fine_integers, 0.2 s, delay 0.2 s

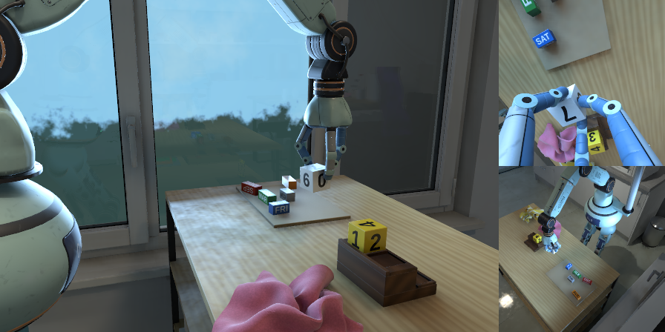R 555 29 139, 1 2 -100, 60 -80 -1, 27, tips 0 -31 146, 2 1 144, -27 16 146. Base. Camera 98 -677 352, 37 90 -24, 93 -38 0
55538,2889,13932,-29676,-9920,-193,2721,0,-3147,14617,187,119,14435,-2690,1567,14580,0,0,0

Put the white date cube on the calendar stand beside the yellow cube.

55043,-1168,14751,-30770,-5438,-171,1210,0,-1790,14165,-322,-278,14105,-1374,94,13882,-20,1,0
